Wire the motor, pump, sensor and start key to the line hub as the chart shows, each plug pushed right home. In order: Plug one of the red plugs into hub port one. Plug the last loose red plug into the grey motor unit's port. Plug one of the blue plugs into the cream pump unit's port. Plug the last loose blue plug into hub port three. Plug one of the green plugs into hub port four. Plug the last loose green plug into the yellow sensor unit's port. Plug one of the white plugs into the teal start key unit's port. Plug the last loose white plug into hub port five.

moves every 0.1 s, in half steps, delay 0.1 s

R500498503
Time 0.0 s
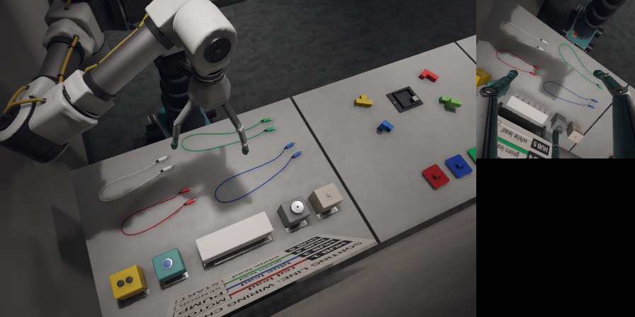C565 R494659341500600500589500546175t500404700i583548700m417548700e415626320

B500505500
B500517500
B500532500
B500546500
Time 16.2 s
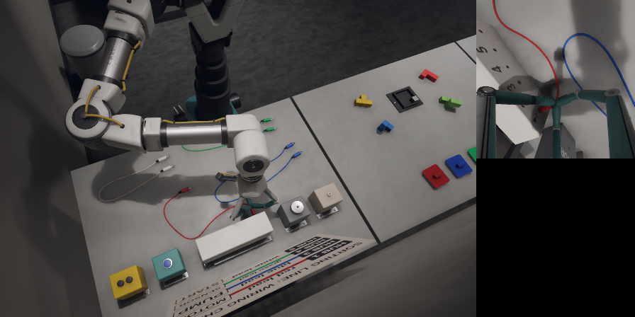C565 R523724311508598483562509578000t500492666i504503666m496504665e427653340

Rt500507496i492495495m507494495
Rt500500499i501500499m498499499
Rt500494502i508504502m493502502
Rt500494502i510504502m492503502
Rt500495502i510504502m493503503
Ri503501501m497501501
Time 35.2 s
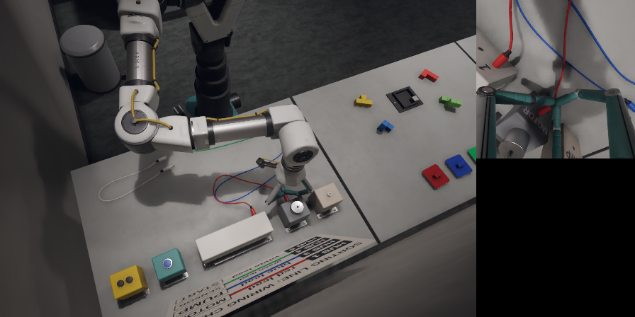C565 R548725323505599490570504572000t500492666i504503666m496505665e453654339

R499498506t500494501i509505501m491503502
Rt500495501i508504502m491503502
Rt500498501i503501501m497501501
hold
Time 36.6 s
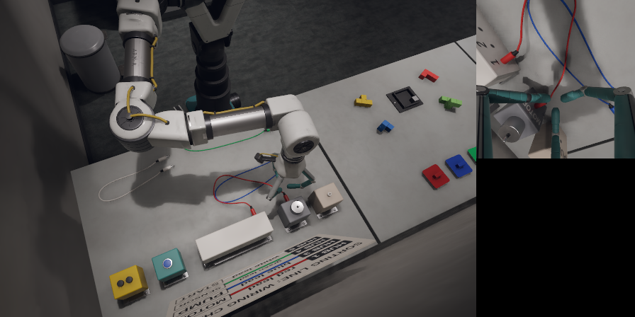C565 R547718327504599491556505583021t500483668i515509667m485509668e452650338

R507492552502426509500
R515504555504424507500
R519512557504424507500
R522520557504422507500
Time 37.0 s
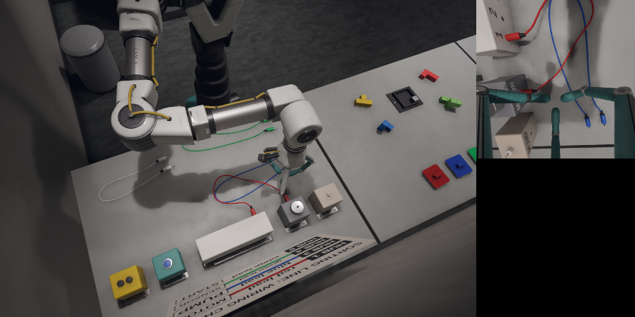C565 R548717335503600493519506598021t500483668i515509667m485509668e453648338

R522524557504422507500e527504504
R520528556505422506500e527502504
R521528553505424506500
R520528549504430505500
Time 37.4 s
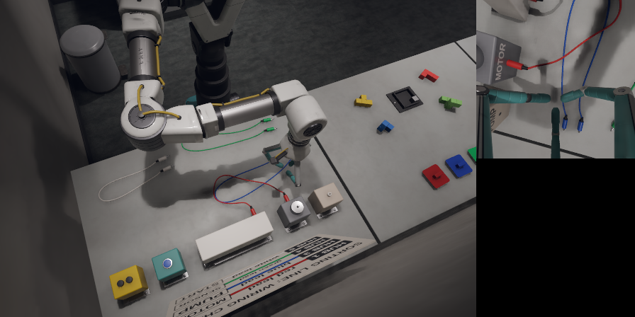C565 R551722344501600497476504597021t500483668i515509667m485509668e458649338

R517526543504436502500
R515522537504446502500
R510518531504454502500
R508514522501468502500
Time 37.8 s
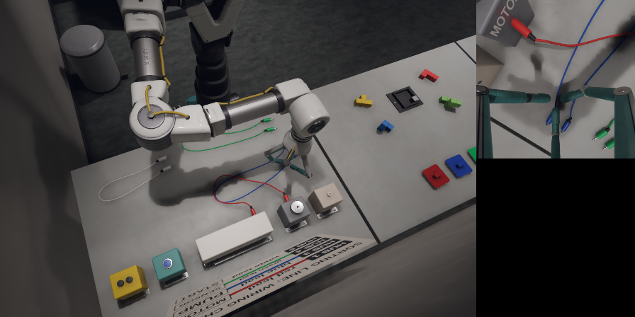C565 R554726350500600499445501583021t500483668i515509667m485509668e462650339

R506510516501478502500
R503504510500488500500
hold
hold
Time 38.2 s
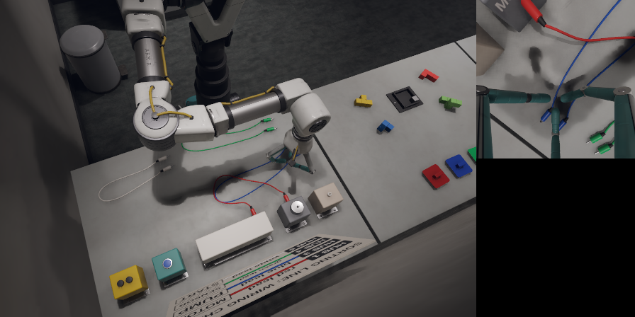C565 R554728353499600500435500576021t500483668i515509667m485509668e464651340

hold
R505500509500496500500
R511504517500492500500
R521514529500486500500
R526522538500482500500
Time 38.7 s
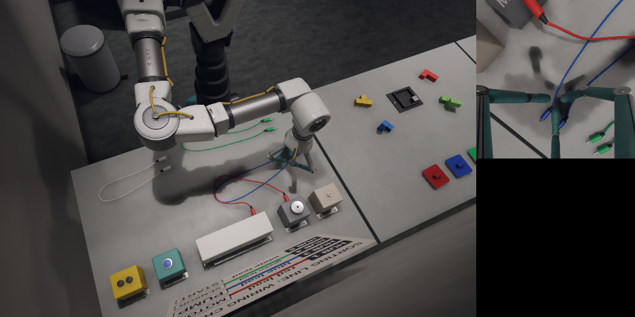C565 R555728354500600500433500574021t500483668i515509667m485509668e464651340

R521526532
R514524523500490500500
R506516511
hold
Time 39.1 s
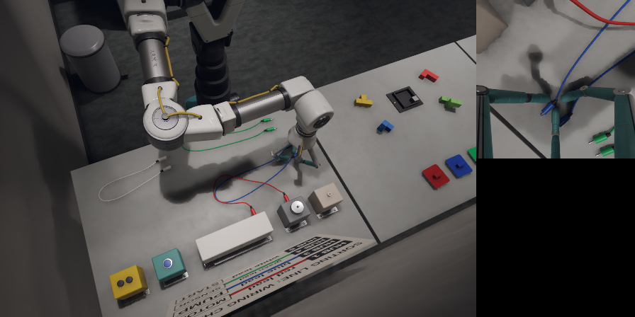C565 R558731358500600500428500569021t500483668i515509667m485509668e468653341

hold
Rt500502500i498499500m503499500
Rt500504501i496497500m504497500
R500500503t500504501m504497500
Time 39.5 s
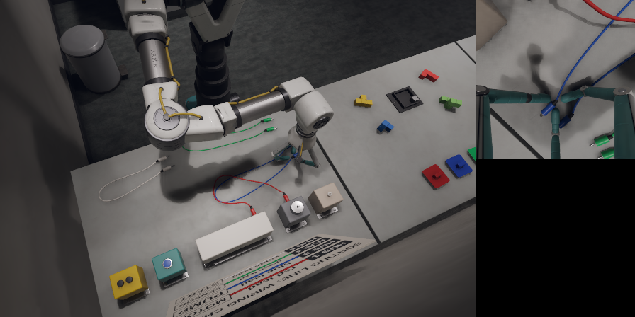C565 R558733358500600500427500568020t500484667i514508667m486508668e468654341

Rt500504501i496497500m504497500
Rt500499500i495498500m500500499
Ri495498500
Rt500503498i497498497m504498497
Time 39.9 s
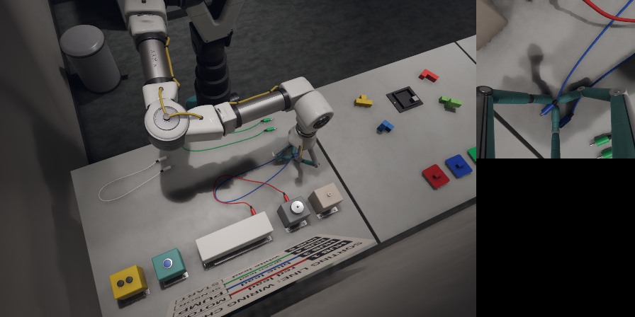C565 R559733358500600500427500568012t500487668i510506668m488507668e468654341

Rt500508496i494496495m510494495
Rt500513493i489494491m515492492
Rt500512493i488493492m513492492
Rt500508497i493496496m506495497
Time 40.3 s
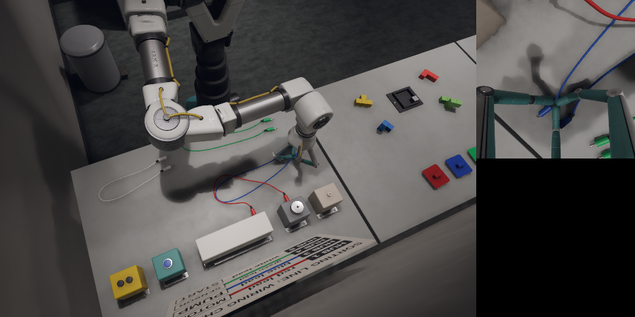C565 R558733359500600500427500568001t500491665i505503665m495504664e468654341

hold
hold
Rt500508496i492495496m506493496
hold
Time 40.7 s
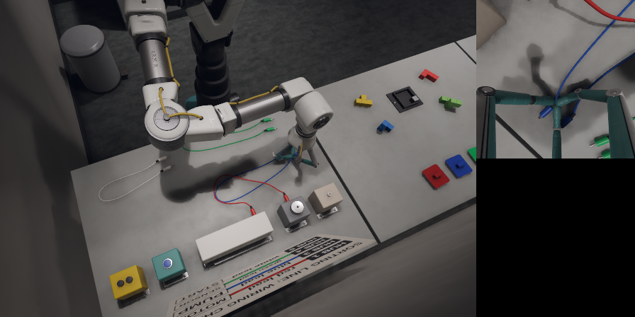C565 R558733359500600500427500568001t500492666i505504665m496505665e468654341

hold
R501488502500502500500
R503476500500504500500
R505468496499514498500
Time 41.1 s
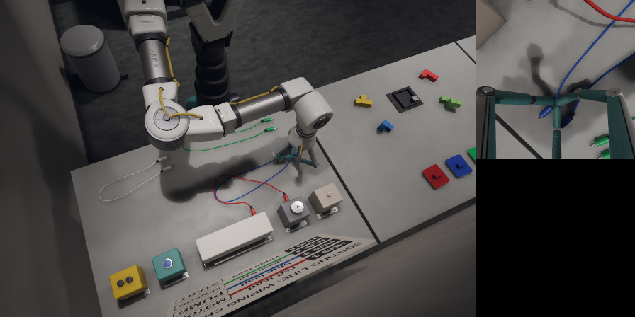C565 R558733359500600500427500568001t500491666i505504666m496505665e468654341

R508466491497526500500
R513472487497538500500
R516476484497546500500
R517480483499550498500
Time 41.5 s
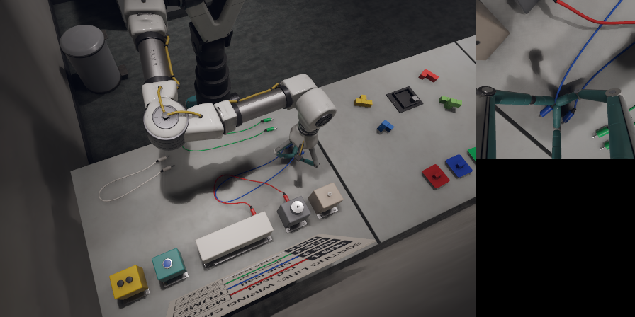C565 R559728357500600499435501576001t500491666i505503666m496505665e469652341

R516480482499552498500
R517482480499552498500e508490501
R517482480499552498500
R517482480497552497500
